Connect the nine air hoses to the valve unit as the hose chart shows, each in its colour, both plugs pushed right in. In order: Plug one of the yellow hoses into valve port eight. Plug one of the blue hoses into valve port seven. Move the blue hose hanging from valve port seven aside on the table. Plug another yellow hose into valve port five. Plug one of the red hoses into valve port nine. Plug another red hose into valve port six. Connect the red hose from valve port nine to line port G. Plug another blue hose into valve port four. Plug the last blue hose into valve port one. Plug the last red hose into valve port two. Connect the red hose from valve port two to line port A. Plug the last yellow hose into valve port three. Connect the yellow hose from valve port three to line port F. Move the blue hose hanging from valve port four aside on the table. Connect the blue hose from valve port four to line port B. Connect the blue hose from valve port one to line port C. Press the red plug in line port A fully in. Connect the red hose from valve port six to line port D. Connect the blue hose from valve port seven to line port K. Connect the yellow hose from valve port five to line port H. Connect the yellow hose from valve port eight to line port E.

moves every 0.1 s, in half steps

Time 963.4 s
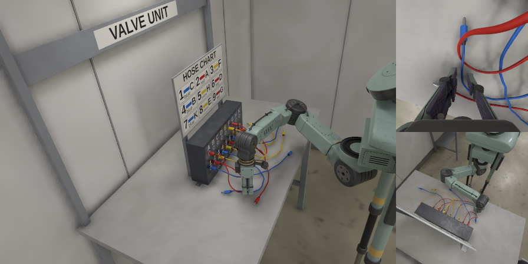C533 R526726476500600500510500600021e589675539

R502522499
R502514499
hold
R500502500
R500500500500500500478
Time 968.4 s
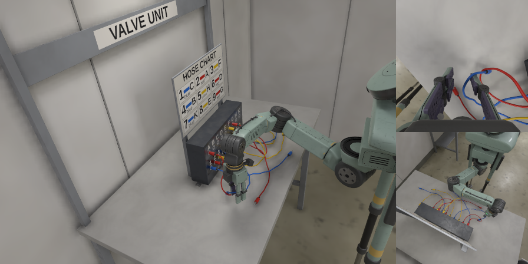C533 R513714457501600501447500585036e567673524

R498454501502576492500e505448482
R498456504502584492500
R493462511502588492500
R487470517499588491500e512468493
R483484525496586490500e515478502
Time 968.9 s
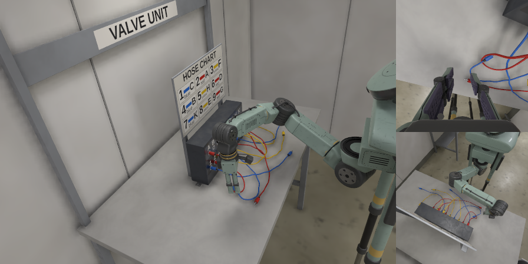C533 R511703460510599497529500596036e570662521

R479500530496586493500e517486508
R477512531496586493500e520492513
R478518533494586494500e521500518
R479520530492578495500e514526526
R479524530493574497500e515530528
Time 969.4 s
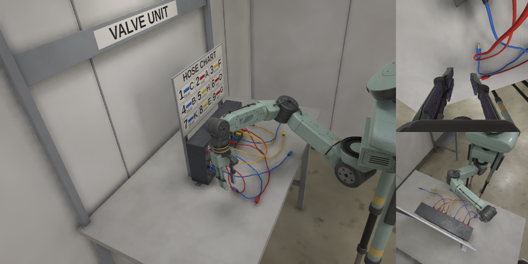C533 R505706467509598485584500555036e574662525

R481530526494562499500
R487530520496546498500
R491528513497526499500
R495526508
R499518503
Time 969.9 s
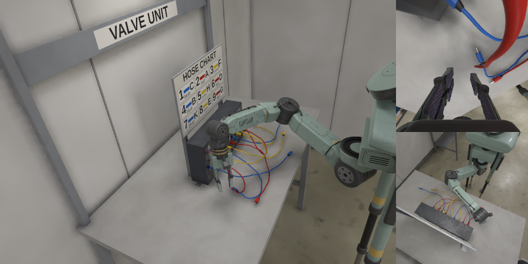C533 R502713472504598480598500521036e577667529

R500508500
hold
hold
hold
R511500495503494501488
R525502491507488500500
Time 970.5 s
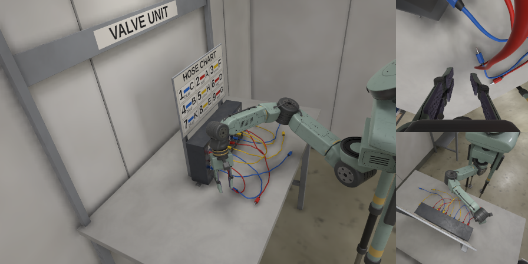C533 R503715471504598480597500523035e577667530

R536502487510478501500e510486501
R544504484514468503500e512482500
R551506487516460507500e513494506
R555508494517456508500e512518516
R548510517514462508500e522522524
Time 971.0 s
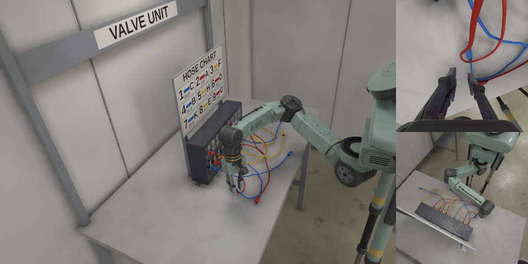C533 R515716468503600494586500551024e580666531

R537514536511470507500e533516526
R514514541507484503500
R494516535503494501500
R481518522
R478516509
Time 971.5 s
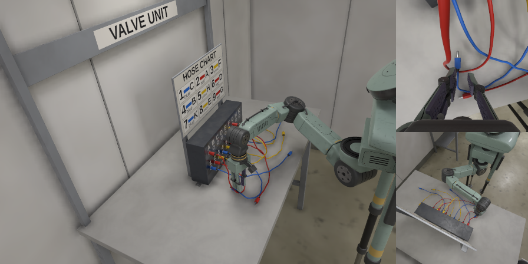C533 R518720477500600500578500563024e585670536

R482512502
R487510499
R493506500
R497502499
hold
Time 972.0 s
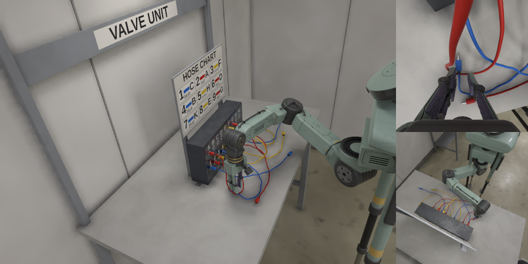C533 R515722477500600500578500563024e583671535

hold
R492500495500500500509
R487502491498500501500
R486506492
R490510495
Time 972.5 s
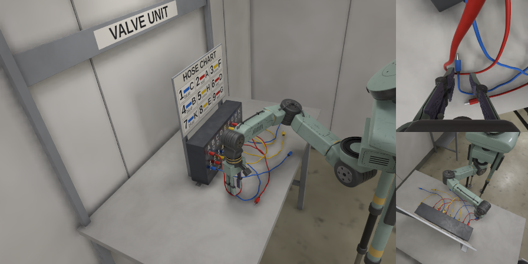C533 R513723476500600500578500563033e581672534

R495514496
R498518497
R499518498
R500514500
R500508500
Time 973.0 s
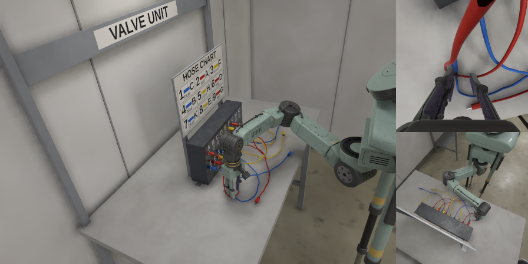C533 R512726475499600500578501563033e580674534

hold
hold
hold
R497504499
R493502497499494498500
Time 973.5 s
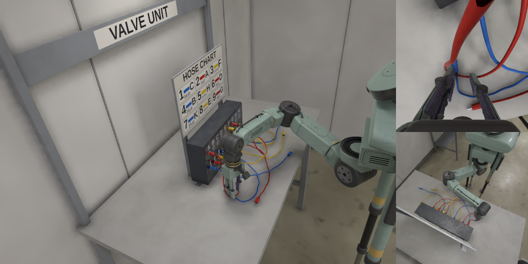C533 R512726475499600500578501563033e580674534

R491502496501492497500
R489502497502492499500
R489502497500492500500
R489502497499492498500
R491504496499494498500
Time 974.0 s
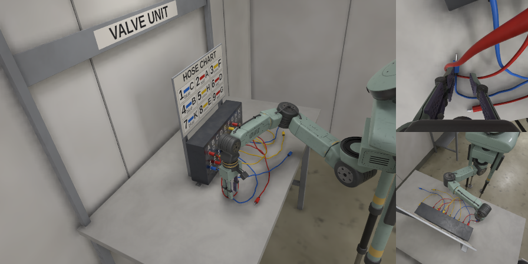C533 R509726475500600500573500568033e578674533

R493508497
R497512499e500498500
R498516501
R500500500500500500500
hold
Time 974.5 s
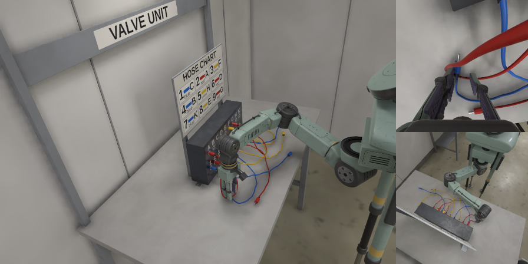C533 R508727474499600499572501569033e577674533

hold
hold
hold
hold
hold
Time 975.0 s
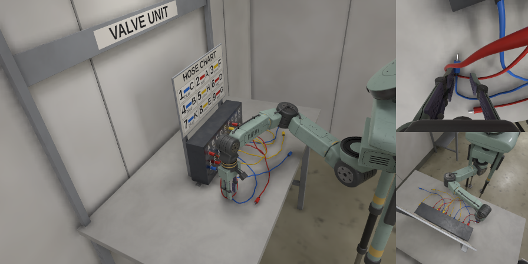C533 R508727474499600499572501569033e577674533

hold
R496502498502504499500
R494504494502508499500
R491506494
R491508494
